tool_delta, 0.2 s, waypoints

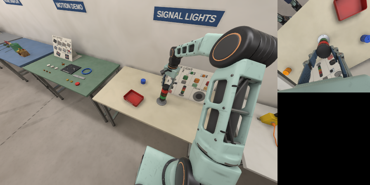R 228 540 539, 1 100 1, -70 0 72, 56. Base. Camera 763, 0 76 65, 100 0 0

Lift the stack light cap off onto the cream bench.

R500500500500501444491 B500500500
